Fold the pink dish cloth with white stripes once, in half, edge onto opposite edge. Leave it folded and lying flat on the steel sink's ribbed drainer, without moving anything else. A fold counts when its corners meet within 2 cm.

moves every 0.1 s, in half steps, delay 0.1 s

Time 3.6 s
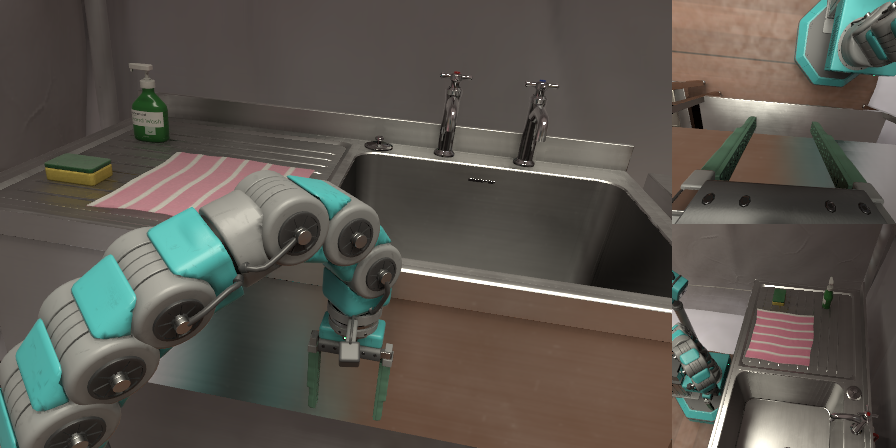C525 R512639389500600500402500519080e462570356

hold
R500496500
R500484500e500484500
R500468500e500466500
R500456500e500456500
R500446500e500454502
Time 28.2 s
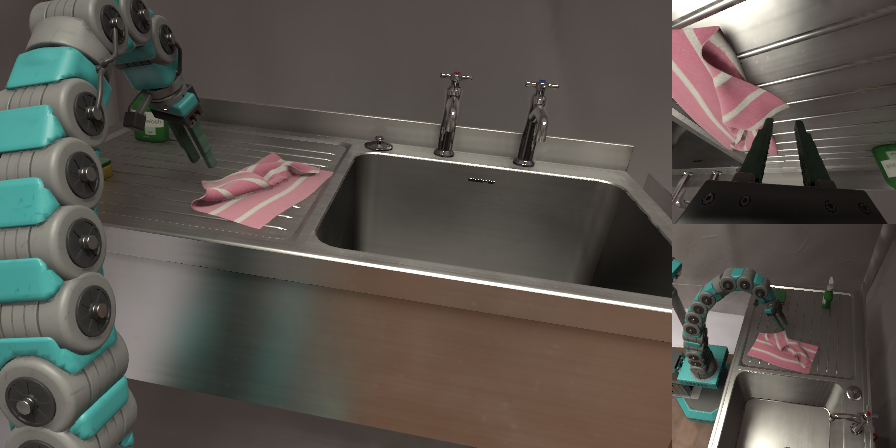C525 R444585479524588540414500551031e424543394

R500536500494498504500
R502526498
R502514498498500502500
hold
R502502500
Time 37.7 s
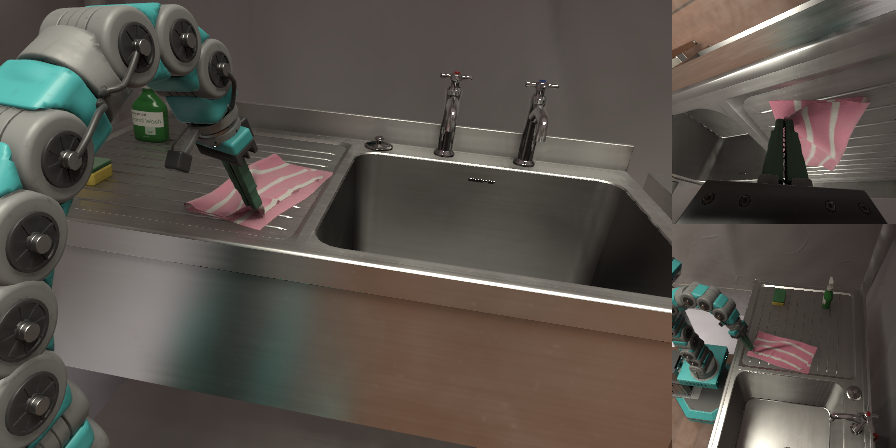C525 R473586438527589537419500558002e435539358

R506522494496510502500
R506516494498506502500
R504510498500504502514
hold
R502500500500500500500
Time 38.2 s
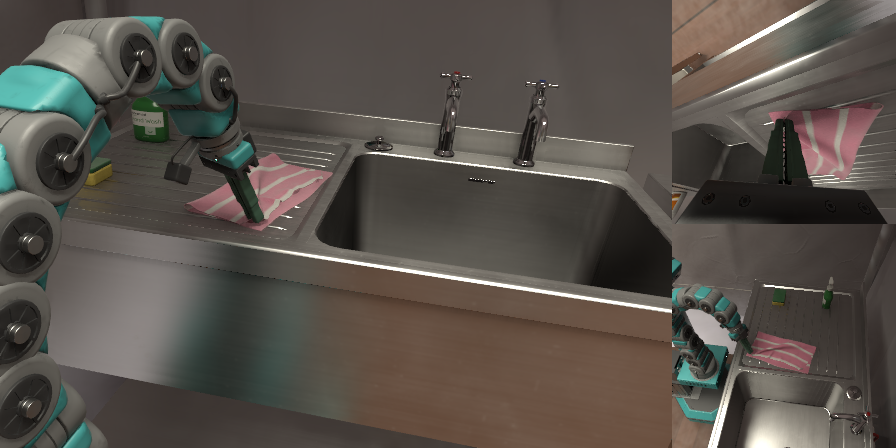C525 R474589437527590535422499563002e434540358

hold
hold
hold
R506500496498500498500
R515502485496500494500
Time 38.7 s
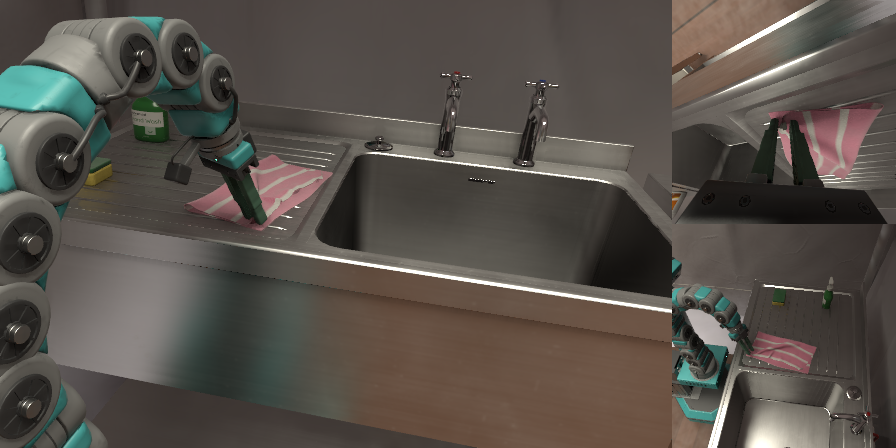C525 R474589437528590534422500563016e434540358

R523502477496500494500
R527500475496500496500
R525498477
R523500477
R517500483
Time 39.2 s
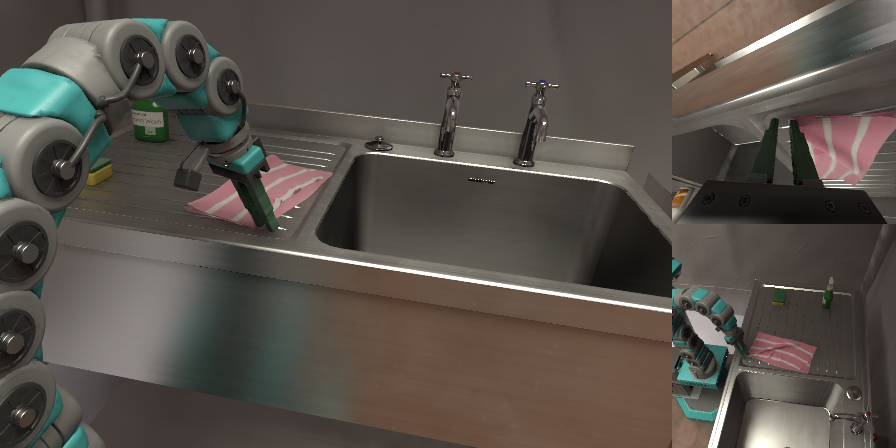C525 R480590431531590532422505562016e435540355

R510498491
hold
hold
hold
R504478498504496500510
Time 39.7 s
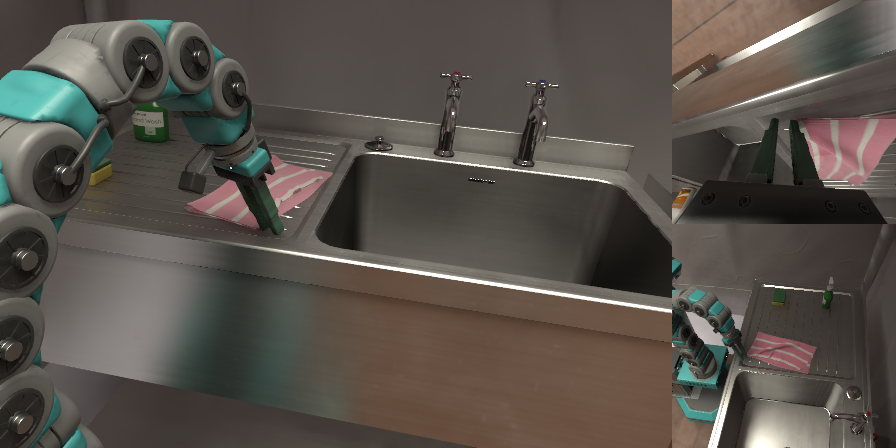C525 R481590430531590532422505563016e436540354

R506456502508490502512
R511450519510480501500
R514458545510474501500
R516470571510468499500
R519484587508464498500
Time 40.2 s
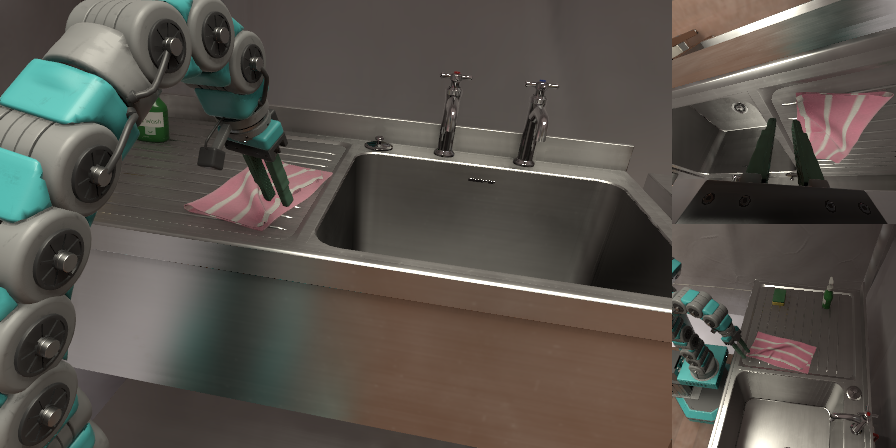C525 R484578438522587544411499546028e446539356

R519488593510464495500
R517492593512464495500
R517492593512464497500
R519494593512464497500
R521506595514466497500
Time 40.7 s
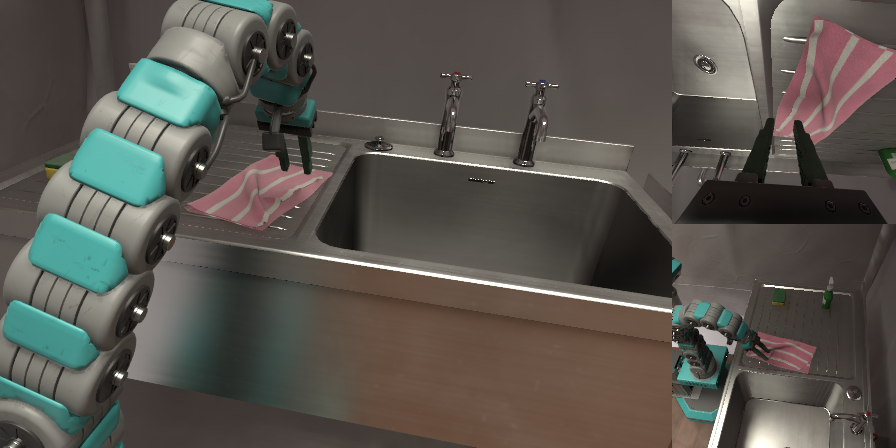C525 R489575463507582557401499514028e462541373

R521510593518466499500
R521516593518466501500
R523512591518468501500
R521514583514470499500
R516510569514474499500
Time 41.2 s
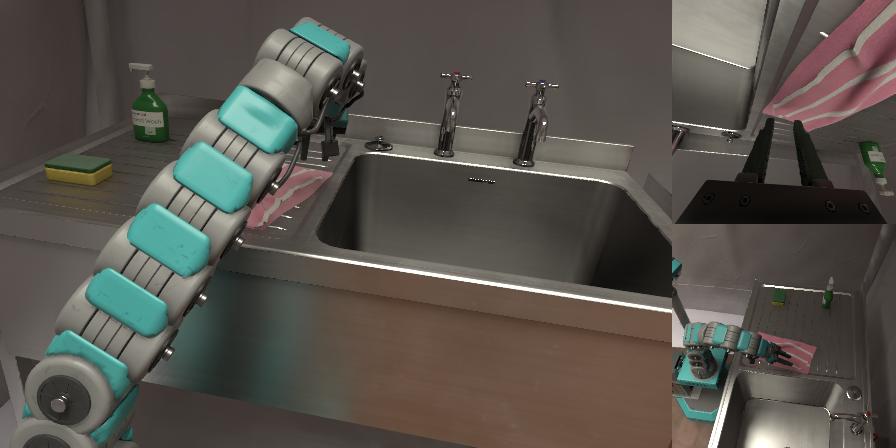C525 R495578487487574566401498483028e476551393

R511508551512482499500
R506504532508490500500
R501500514
hold
R498498498
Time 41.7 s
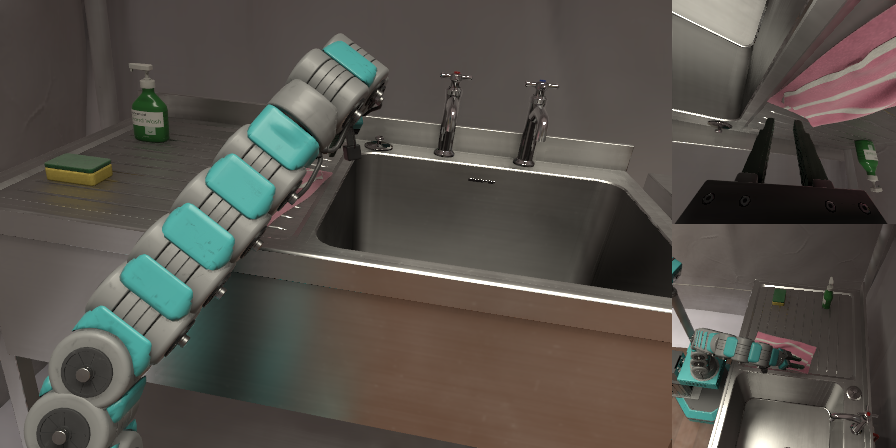C525 R497580495481570569403499474028e479557402

hold
hold
hold
hold
R498498496
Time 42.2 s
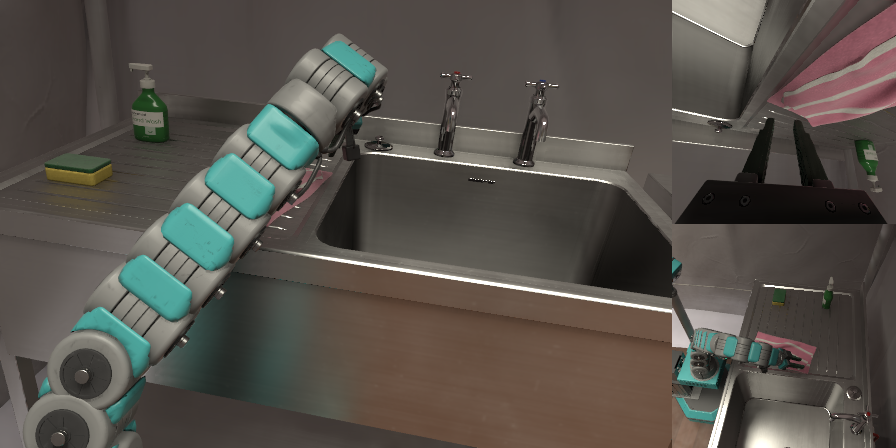C525 R497580495481570569403500474028e479556402

R498498496500498500500
hold
R500498500
hold
R500506502500504500492
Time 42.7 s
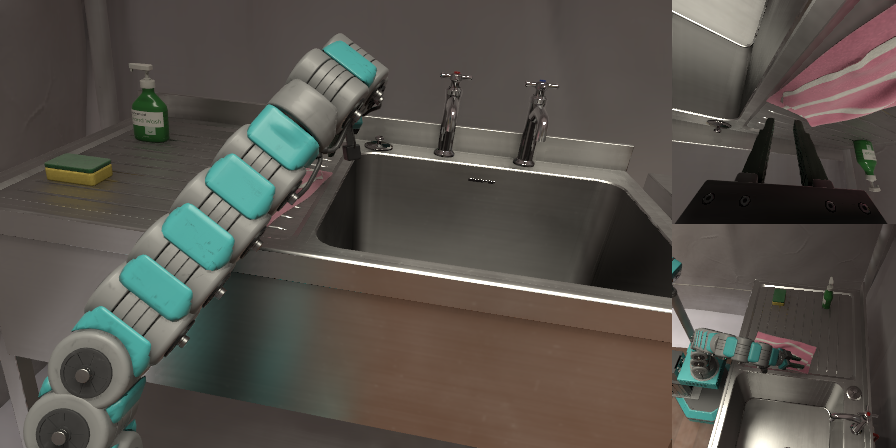C525 R497580495481570569404500473028e479557402

R502520508502510500500
R503530510502510500500
R500534506500508500500
R500534504
R500522500498502498500
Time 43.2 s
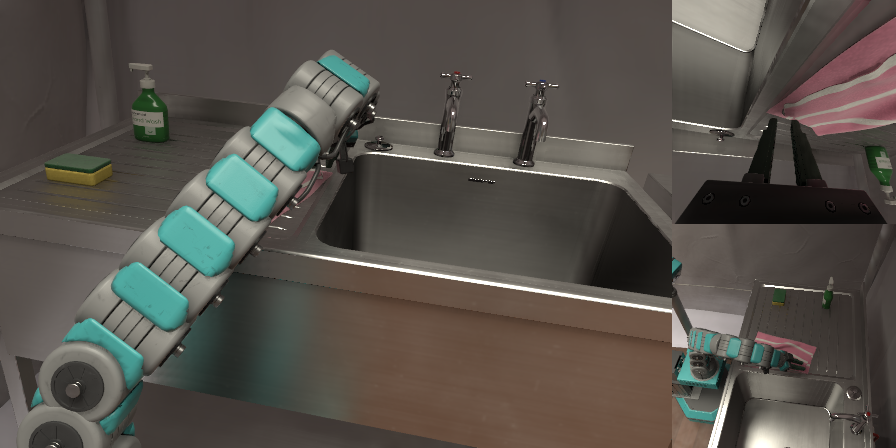C525 R497588498486570570402500480020e480557397

R502510496
R500502496500500500500
hold
hold
R498500500500500500480
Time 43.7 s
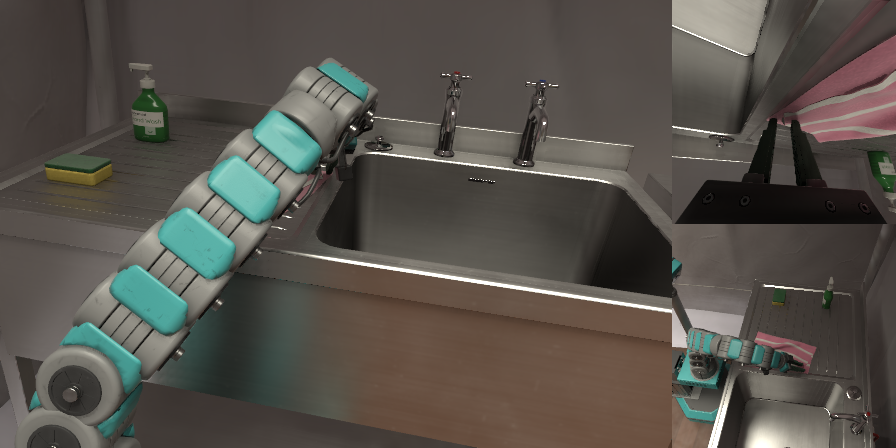C525 R497589497486571569402500481020e480557397

hold
R500498498
hold
hold
hold
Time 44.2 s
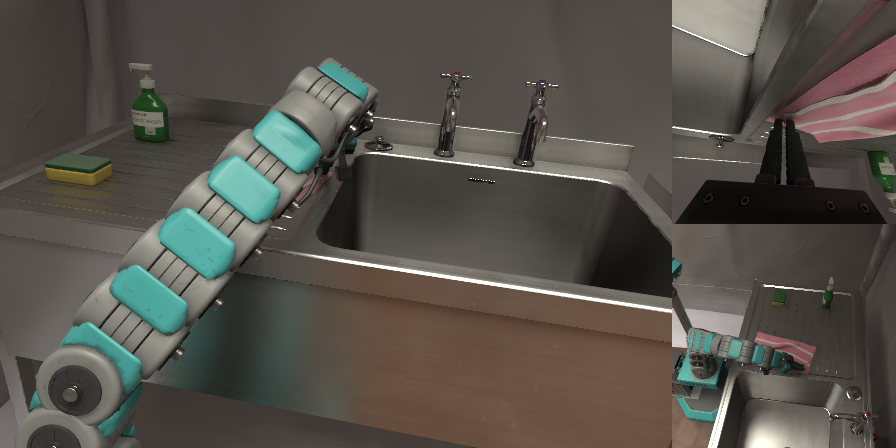C525 R497589497486571569402500481001e480557397

hold
hold
hold
hold
R492480504504502500500
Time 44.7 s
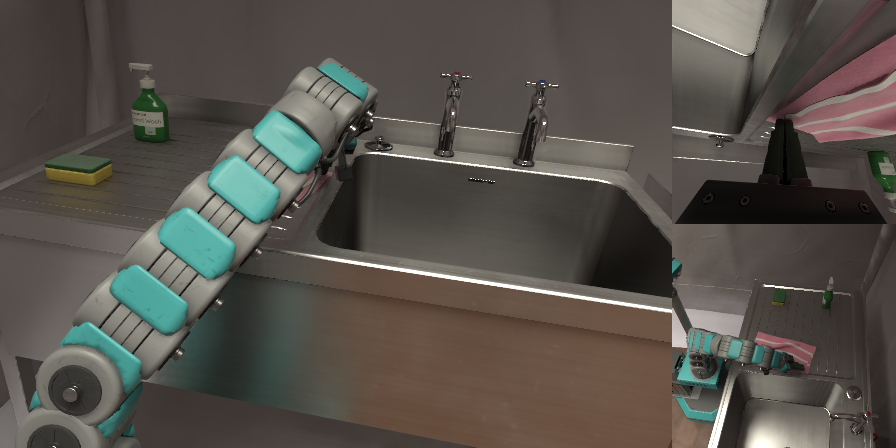C525 R497589497486571569402500481001e480557397

R487462511508502502500
R483454511510504501500
R485456511510506501500
R493466510508504502500
R505486512
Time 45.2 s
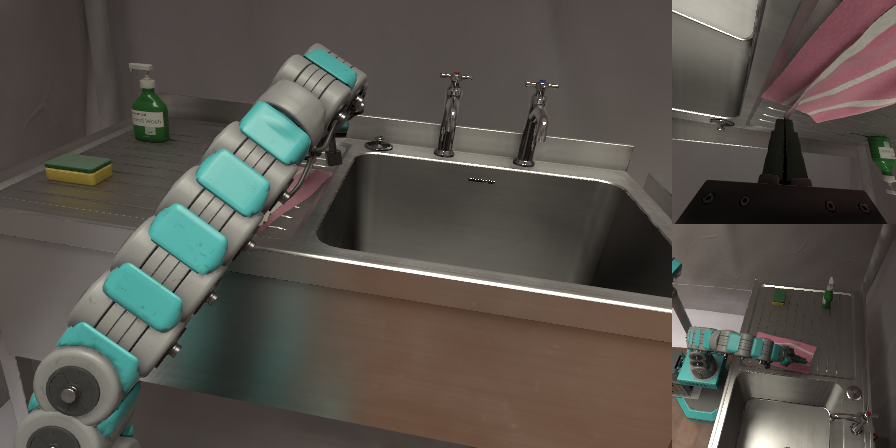C525 R494579501488565575401500484001e477554397

R517512509498498500500
R522530507494496498500
R520538505492496498500
R516532503492496498500
R510516501
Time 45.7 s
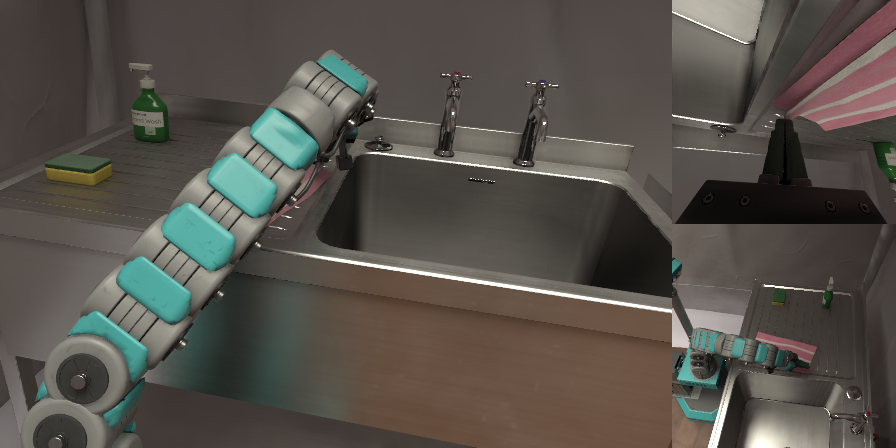C525 R499586503486569571402500481001e480558404

hold
hold
hold
hold
R504502500
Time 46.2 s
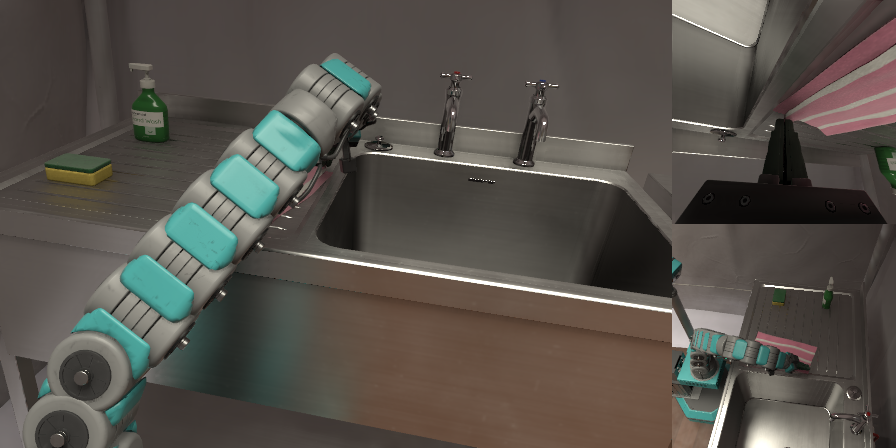C525 R499587503486570570402500481001e480559404

R508508502498500498500
R508508502
R506506500498500500515
hold
hold
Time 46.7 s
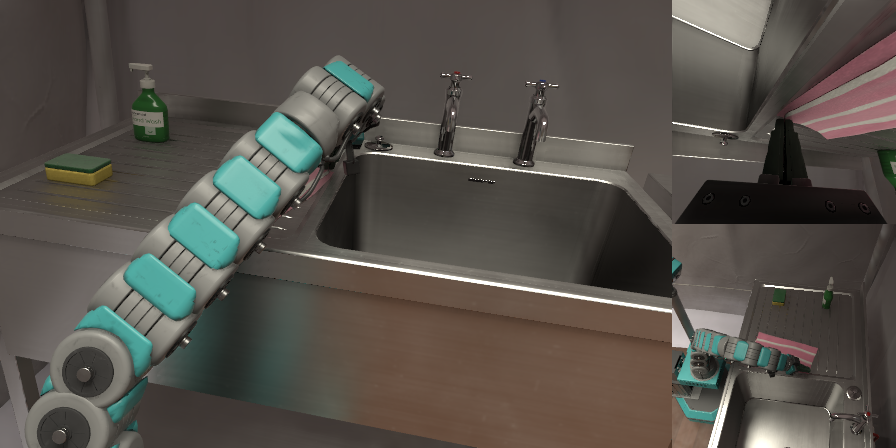C525 R501589504486571570402500481001e480560406

hold
hold
hold
R502498500
R512500503502500496500
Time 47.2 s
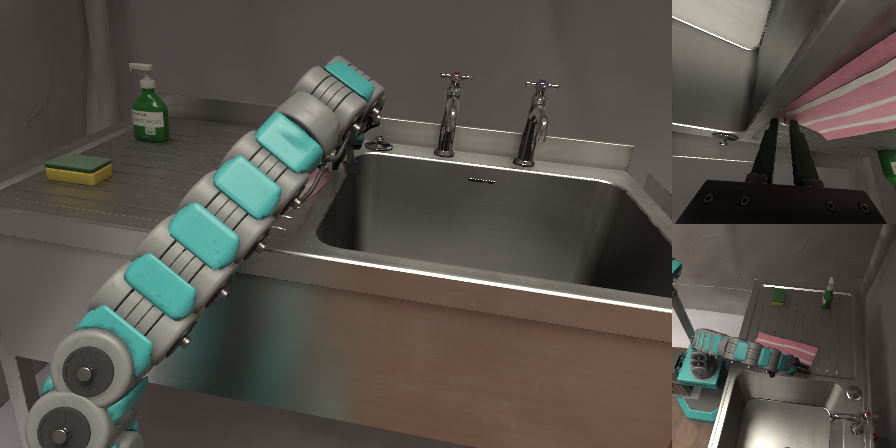C525 R501589504486571569402500481016e480560406

R522500505502500492500
R528498506502500492500
R526496507502500496514
R518482503504506504500
R510466497509512510524
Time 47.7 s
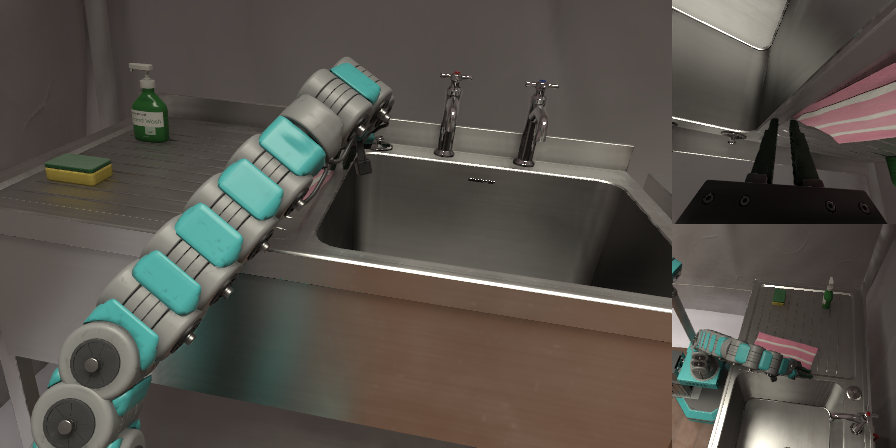C525 R507588505489570571402503482016e482562410

R497454482510518507500
R488448469510520503500
R484456467506516502500
R489472477504512502500
R495488490
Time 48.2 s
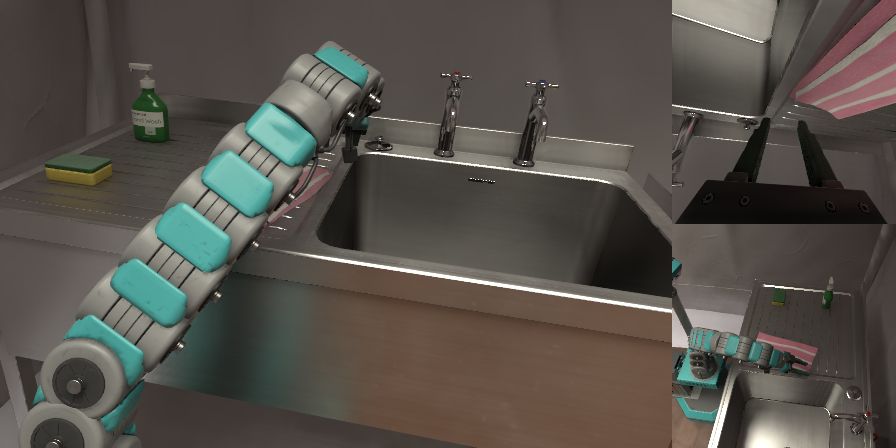C525 R505578500497565576400500496040e479555399

hold
hold
hold
R487490481498504500520
R474480461496508500500
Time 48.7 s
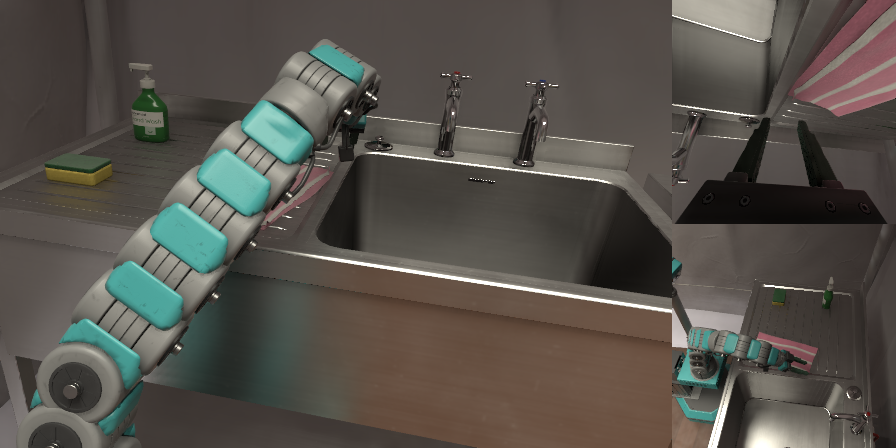C525 R505577499498564577400500498040e478554397

R461468440494512500500
R450466429490514501535
R444468419488516501500
R439472413488516503500
R437484409486516503500
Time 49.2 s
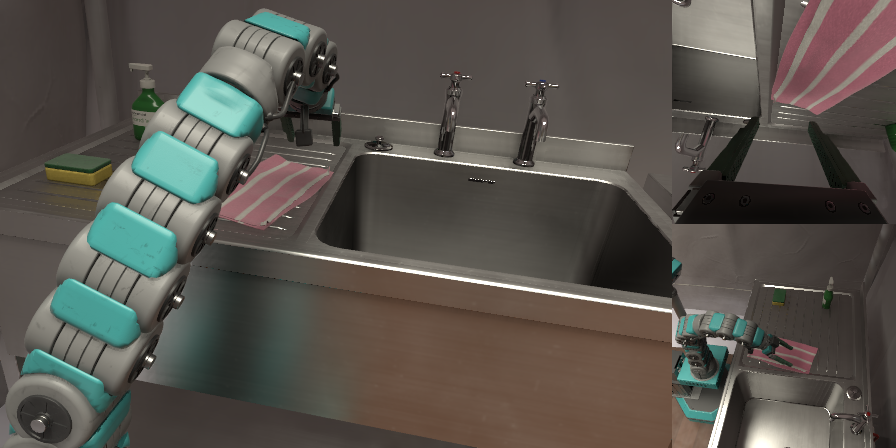C525 R490569479509570571401500513080e463543377

R437490407486514505500
R437494407484512505500
R435496407484512505500
R435496407484514505500
R437494407484514505500e451490449
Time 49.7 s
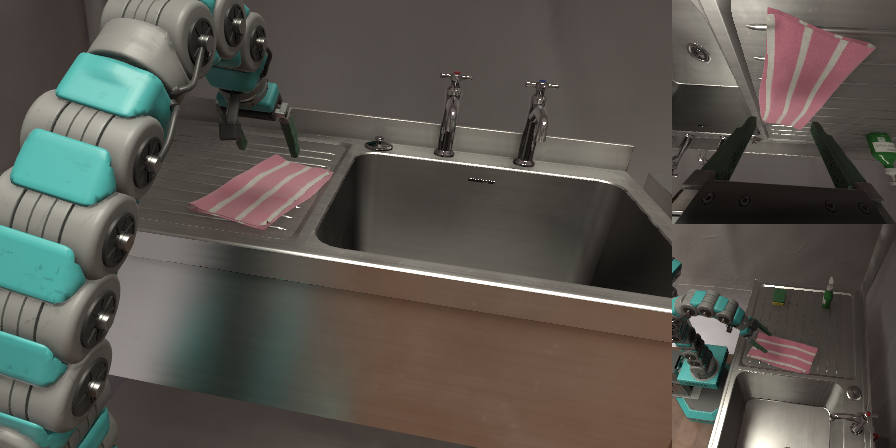C525 R473567454517578561404500527080e446538359

R443498417484512505500e458492458
R452498430488510505500
R465498450490506505500
R476498471492504502500
R489502489
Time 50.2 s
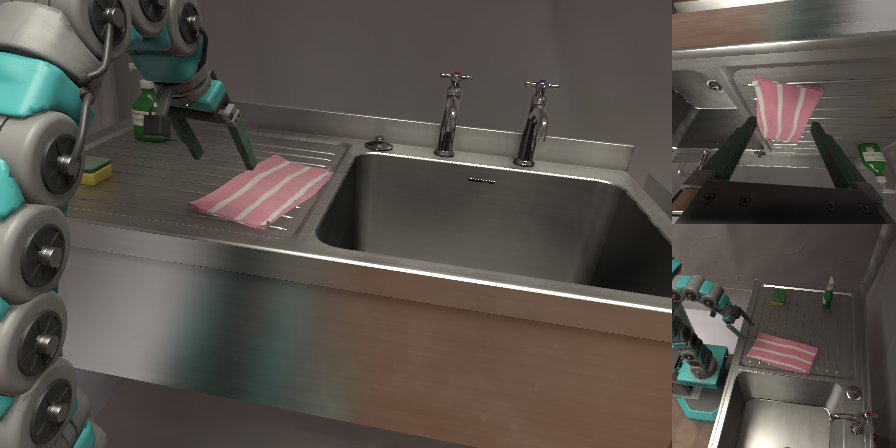C525 R461567437520583552407500536080e436537349

hold
R502500500
hold
hold
hold
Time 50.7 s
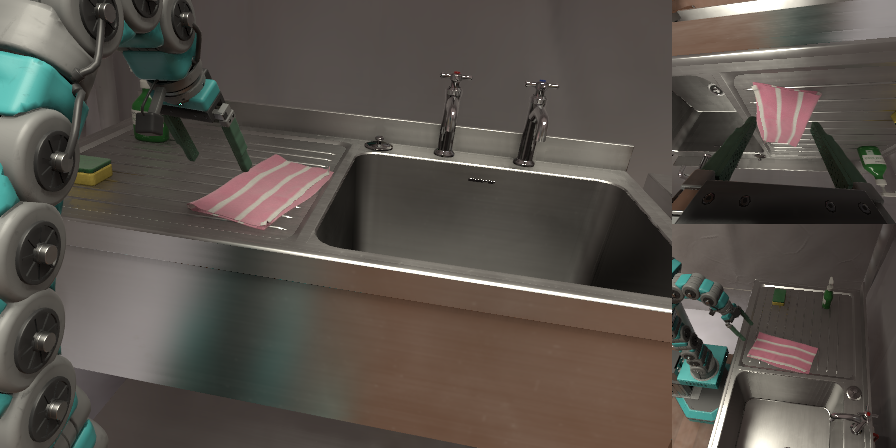C525 R460567437520584551407500536080e436537349

R502500502
R504500504
hold
hold
hold
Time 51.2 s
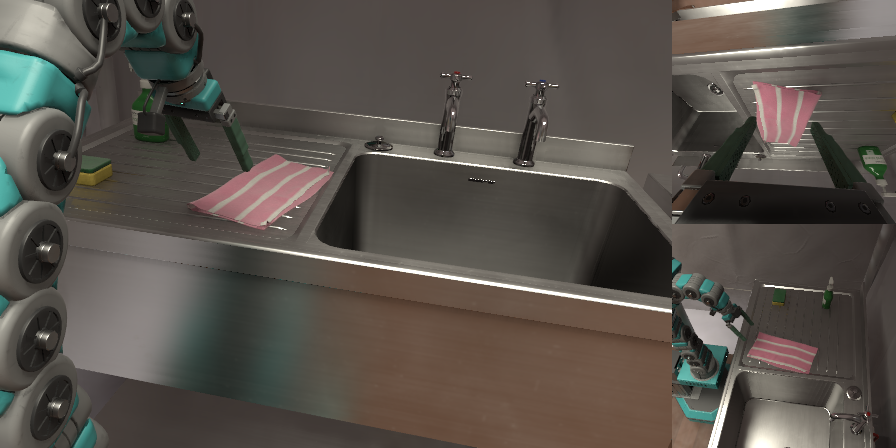C525 R461567437520584551407500536080e436537350

hold
hold
hold
hold
hold
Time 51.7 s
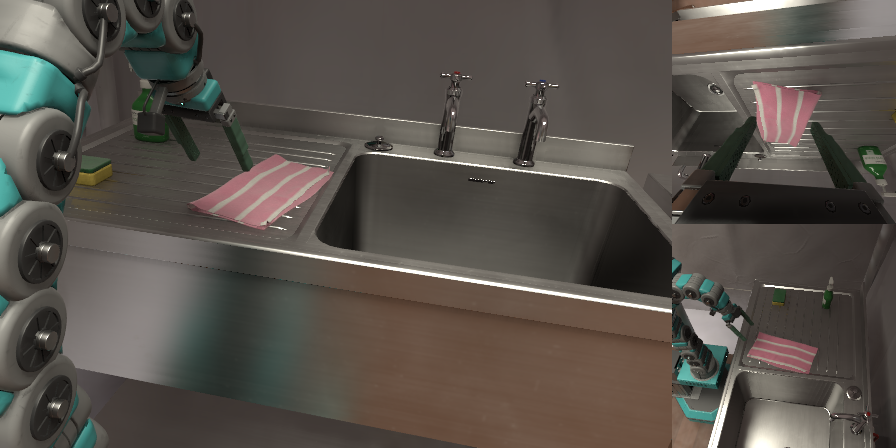C525 R461567437520584551407500536080e436537350

hold
hold
hold
hold
hold
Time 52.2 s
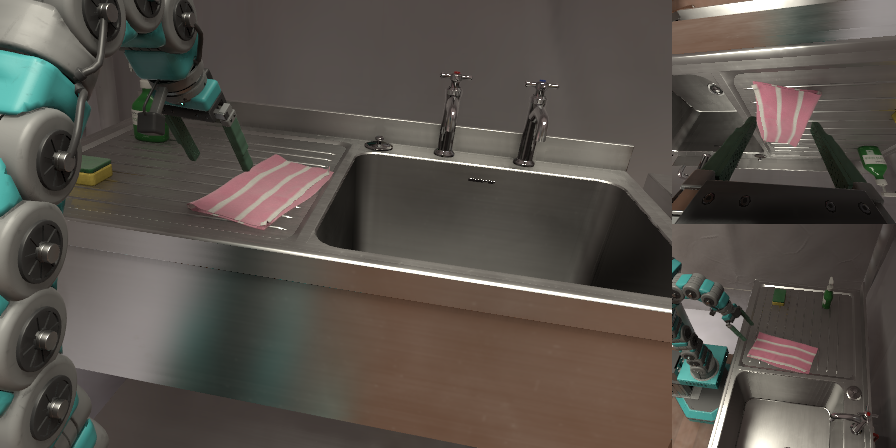C525 R461567437520584551407500536080e436537350

hold
hold
hold
hold
hold
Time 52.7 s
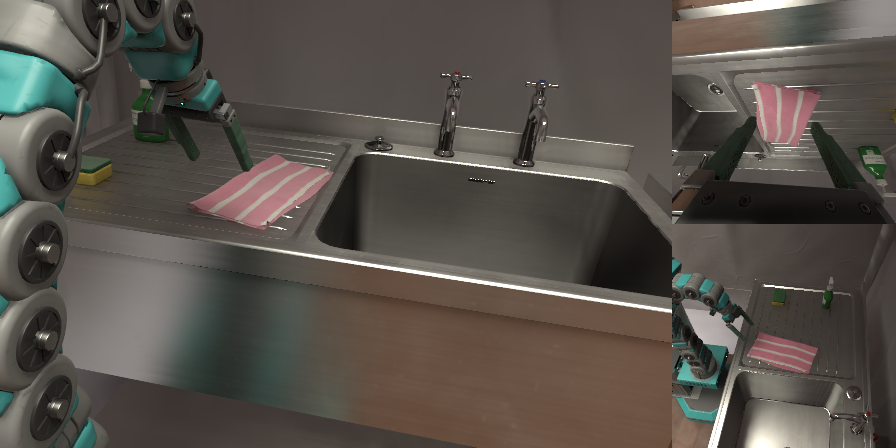C525 R461567437520584551407500536080e436537350

done
